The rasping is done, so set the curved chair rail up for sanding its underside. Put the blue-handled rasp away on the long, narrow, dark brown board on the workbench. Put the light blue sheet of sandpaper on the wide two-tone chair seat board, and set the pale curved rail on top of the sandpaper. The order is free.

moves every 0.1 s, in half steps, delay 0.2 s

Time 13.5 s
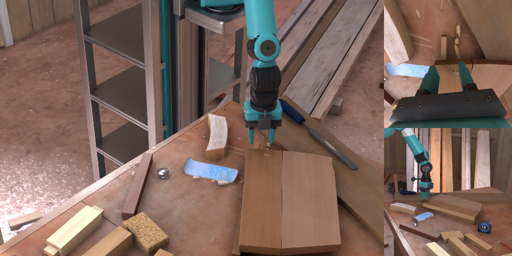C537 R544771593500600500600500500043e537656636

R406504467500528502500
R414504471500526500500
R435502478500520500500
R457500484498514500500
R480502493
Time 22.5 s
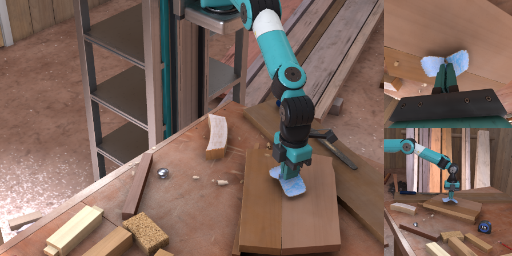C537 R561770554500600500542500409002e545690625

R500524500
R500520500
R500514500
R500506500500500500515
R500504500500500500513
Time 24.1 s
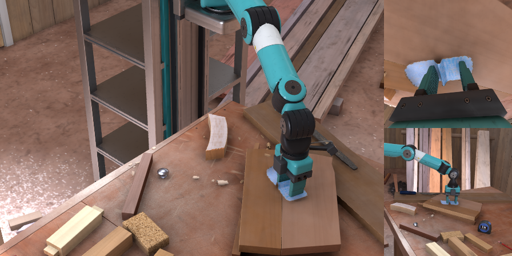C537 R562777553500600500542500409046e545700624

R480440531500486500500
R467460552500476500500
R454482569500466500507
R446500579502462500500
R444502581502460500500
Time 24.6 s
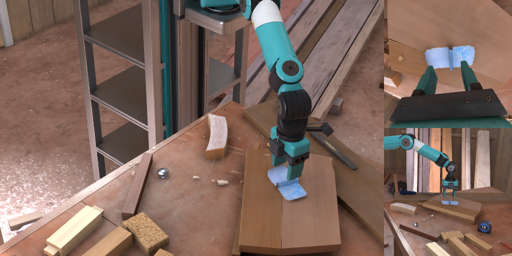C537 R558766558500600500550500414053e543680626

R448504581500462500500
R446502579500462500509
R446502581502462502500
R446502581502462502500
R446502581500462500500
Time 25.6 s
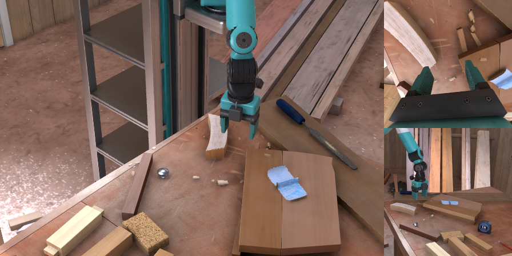C537 R531767599500600500594500466069e529650639

R463502556502474500500
R476502535502484500500
R487500519500490500500
R492500508
R498500504
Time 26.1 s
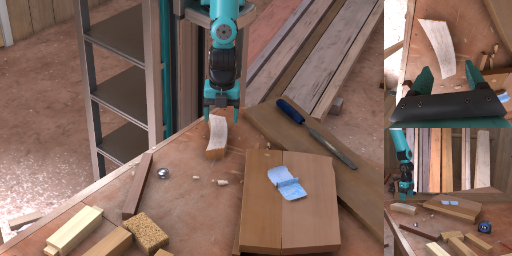C537 R520768615500600500600500492069e522645643

hold
hold
hold
R500516500
R500534500
R502550500
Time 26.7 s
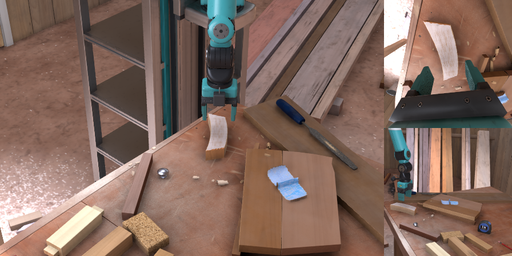C537 R519768616500600500600500494069e521644643

R502558500
R502558500
R500548500
R500538500
R500530500
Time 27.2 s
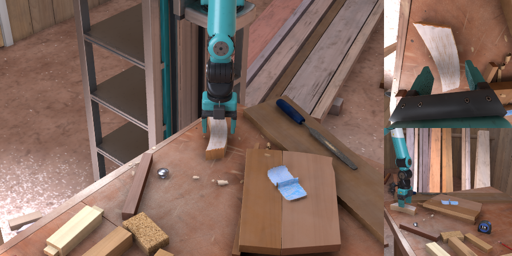C537 R520780616500600500600500494069e520654636

R500518500
hold
hold
R500498500500500500460
R500500500500500500460
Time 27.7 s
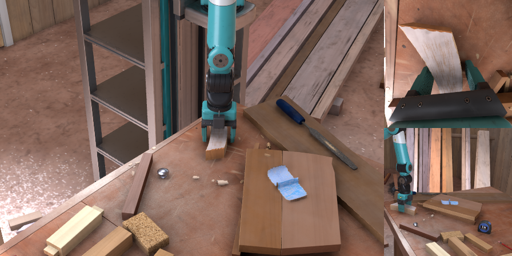C537 R520787616500600500600500494069e520660632

R500500500500500500460
R500500500500500500460
R500500500500500500490
R500500500500500500490
R500500500500500500490
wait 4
R500480500
R500454500
R500426500
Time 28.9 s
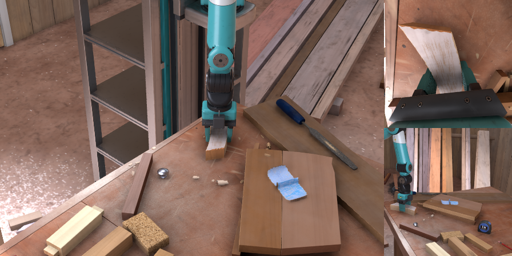C537 R520786616500600500600500494050e520660632

R500414500
R500422502
R500444500
R500472500
hold
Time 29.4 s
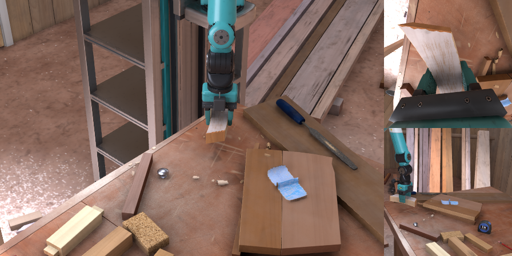C537 R520770616500600499600500494050e521646642

hold
hold
R511498483500496500500
R522498467500492500500
R539498444500486502500
R548496429500482500500
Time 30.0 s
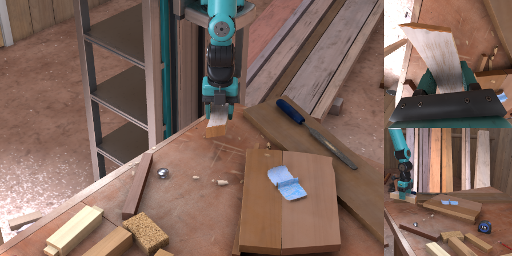C537 R520767616500600500600500494050e521644644

R559496415500480500500
R559496413500480500500
R561498412498480500500
R561498412498480500500
R563496410500480500500
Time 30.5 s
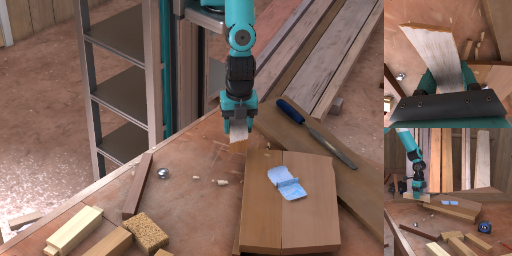C537 R533766597500600501600500510050e530650639

R561496410500480500500
R559496413498480498500
R559498413498480498500
R559498413498480500500
R555502417500480500500
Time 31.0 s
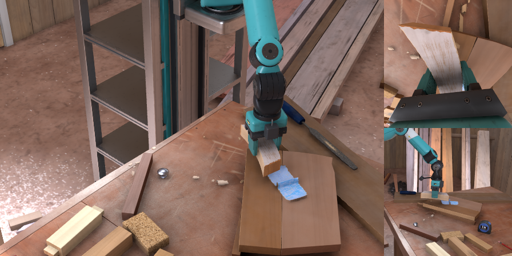C537 R547765576500600501597500526050e538663632

R543516438498484500500
R526530461498492500500
R513534481
R504530492
R500524500
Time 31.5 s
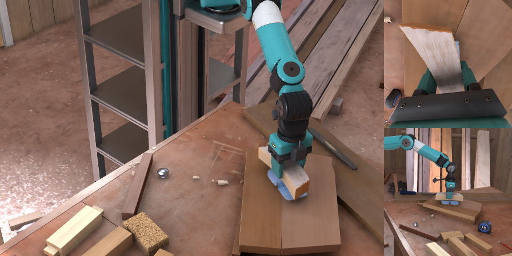C537 R561768557500600500591500541050e545686625

R500520500
R500512500
R500510500500500500516
hold
hold
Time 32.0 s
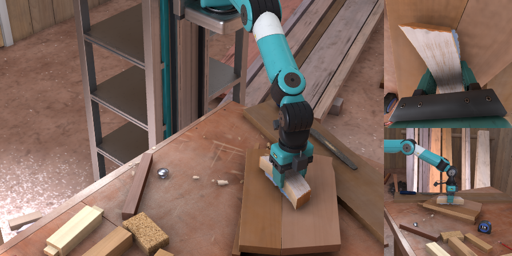C537 R561774556500600500591500541050e545691625

hold
hold
hold
R500484500
R500466500
R500442500
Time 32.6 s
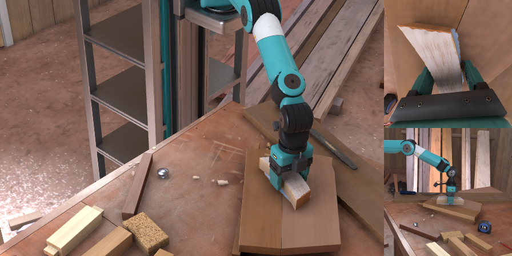C537 R561775556500600500591500541066e545692625

R500432500
R500422500
R500430500
R500444502
R500462500
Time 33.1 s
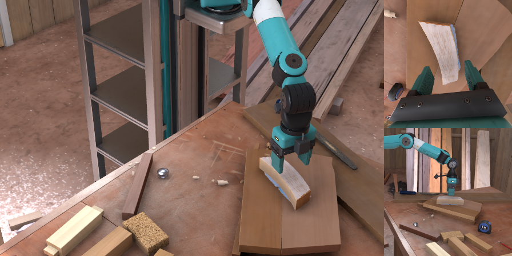C537 R561759556500600500591500541066e545682626

R500482500
hold
hold
hold
hold
